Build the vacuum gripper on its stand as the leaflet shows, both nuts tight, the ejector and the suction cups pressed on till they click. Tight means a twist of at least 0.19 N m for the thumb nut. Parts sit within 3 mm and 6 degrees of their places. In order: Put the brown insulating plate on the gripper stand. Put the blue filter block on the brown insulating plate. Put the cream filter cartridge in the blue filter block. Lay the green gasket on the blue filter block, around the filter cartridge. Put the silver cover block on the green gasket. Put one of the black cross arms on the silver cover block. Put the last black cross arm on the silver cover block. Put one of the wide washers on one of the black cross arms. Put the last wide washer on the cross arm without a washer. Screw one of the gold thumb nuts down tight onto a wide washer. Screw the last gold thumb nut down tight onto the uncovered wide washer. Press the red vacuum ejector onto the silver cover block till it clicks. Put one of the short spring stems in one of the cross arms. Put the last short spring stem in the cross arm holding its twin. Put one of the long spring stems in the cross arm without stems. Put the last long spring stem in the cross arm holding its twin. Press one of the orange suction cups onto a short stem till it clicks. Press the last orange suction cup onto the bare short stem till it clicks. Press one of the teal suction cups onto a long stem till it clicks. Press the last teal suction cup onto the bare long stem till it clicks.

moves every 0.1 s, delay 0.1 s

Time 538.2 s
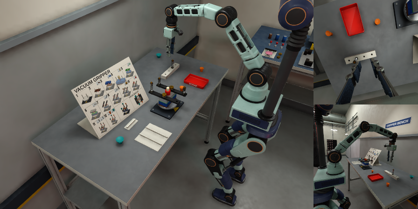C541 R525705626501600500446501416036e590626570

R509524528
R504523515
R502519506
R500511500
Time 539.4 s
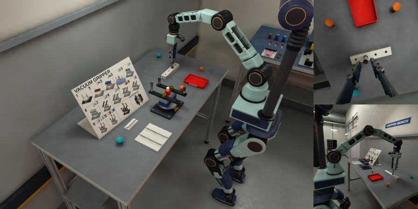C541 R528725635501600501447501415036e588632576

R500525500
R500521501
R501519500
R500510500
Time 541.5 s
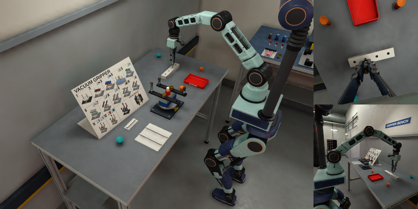C541 R529726635501600501447501415015e589631575

R500458489
R499464474
R500475460
R500486452
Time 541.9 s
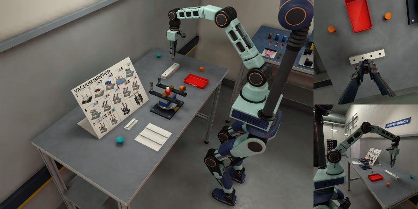C541 R528711624500600501447501415015e593622567

R500492449
R500495447
R500494447
R501494447
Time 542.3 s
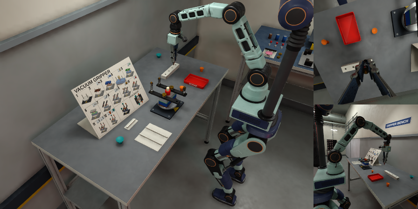C541 R528708601500600501447501415015e598612554

R501495447
R501495448
R500495447
R500495447
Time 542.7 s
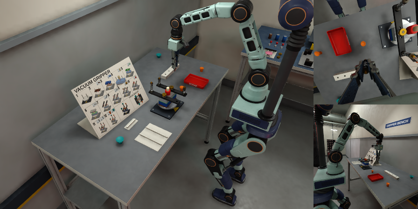C541 R528706578500600501447501415015e604607544

R501495447
R501495448
R500495450
R500495449
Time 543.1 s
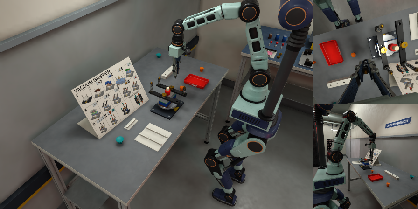C541 R528704555501600501447501415015e609604536

R500495446
R500495446
R500495447
R501494449
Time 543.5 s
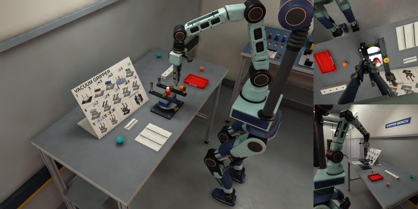C541 R528701532501600501447502415015e611602531

R501495450
R500504458
R500514470
R499518484
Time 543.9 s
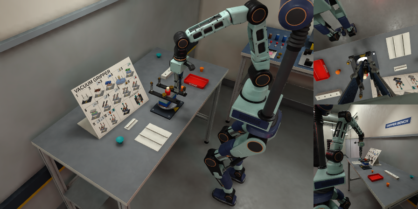C541 R528703514501600501447502415015e610603527

R500516494
R500509499
R500503501
hold
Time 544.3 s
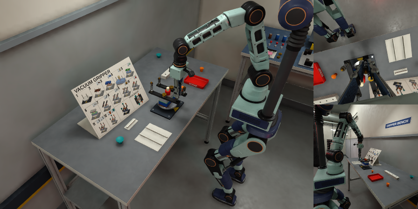C541 R528708512501600501447501415015e608604527

hold
R500501500
R499503499
R499504499
R499505500
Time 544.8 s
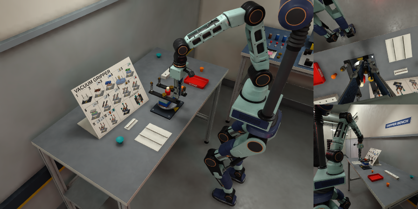C541 R528709512501600501447501415015e607604526

R500505501
R500505501
R500503500
hold
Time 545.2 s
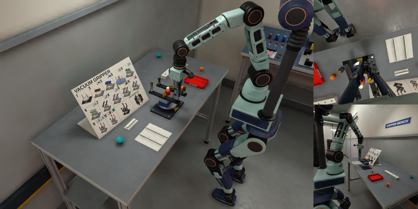C541 R527711512501600500447501415015e606604527

hold
hold
R500504501
R500508500
R500509500
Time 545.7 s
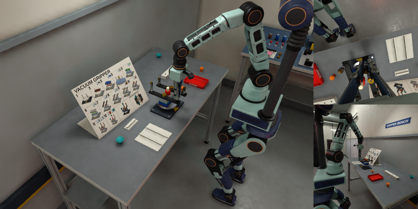C541 R527712512501600500447501415015e606604527

R500508500
hold
R500501500500500500519
R500500500
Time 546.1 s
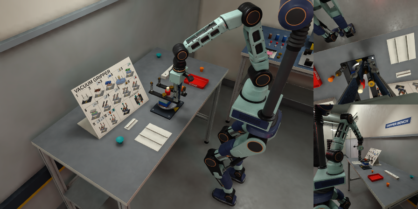C541 R527715512501600501447501415015e605605526

hold
hold
hold
hold
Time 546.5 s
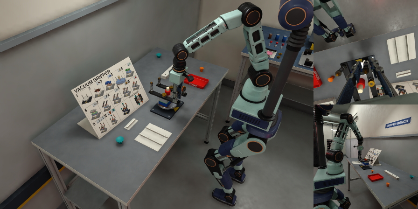C541 R527715512501600501447501415034e605605526

R500488500
R500476500
R501469500
R501469500
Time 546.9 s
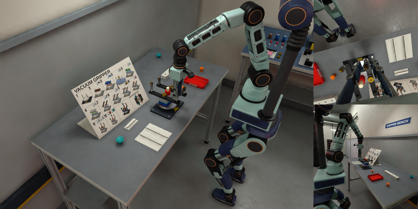C541 R528706512501600501447501415034e608603527

R501468503
R502470507500500500514
R503482517
R505497529
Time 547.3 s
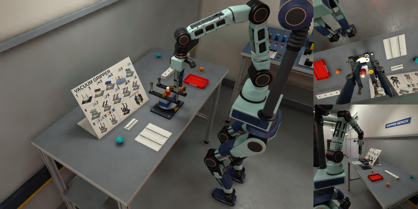C541 R529694516500600501447501415046e613602527

R507511539
R509519544
R509521547
R510521548
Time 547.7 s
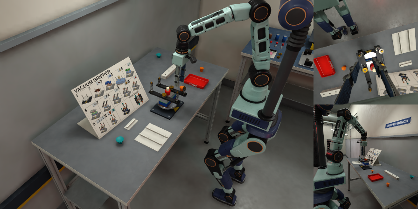C541 R532701535500600500447500415048e615601531

R511521548
R511521547501501500500
R510521548
R509523549
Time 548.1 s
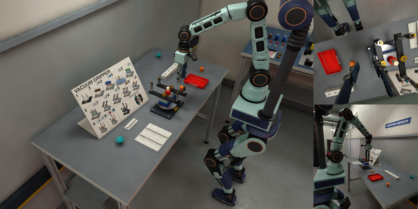C541 R537711556501600500446501416048e614602536

R507526545
R507531540
R506535530e481509511
R504536518
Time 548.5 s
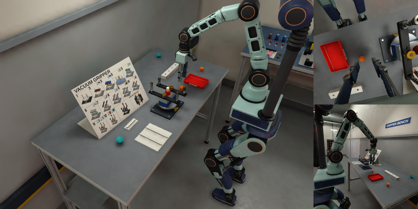C541 R541724573501600500446500416048e607605542

R501529507
R500520503
R500510501
hold
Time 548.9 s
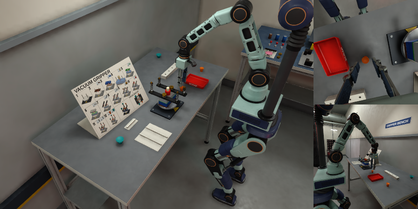C541 R541734575501600501446501416048e602608544

hold
hold
R501511500
R501522500
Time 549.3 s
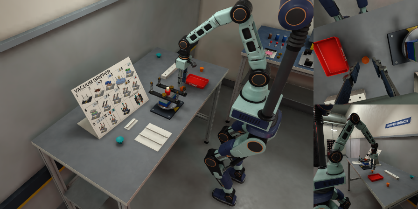C541 R541735575500600501446501416048e601608545

R501524500
R501519499
R500510499
hold
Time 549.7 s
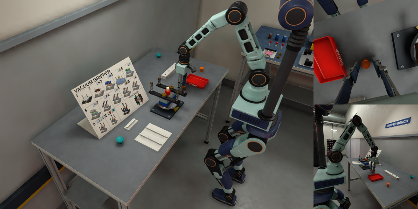C541 R541744575501600501446501416048e597611547

R500500500
R500500500500500500460
R500500500500500500460
R500500500500500500460
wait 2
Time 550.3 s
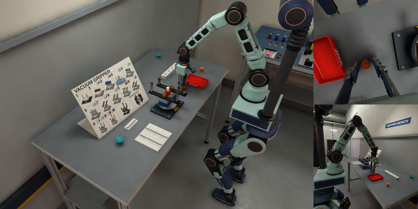C541 R541744575501600501446501416047e597611547

R500500500500500500460
R500500500500500500468
hold
hold
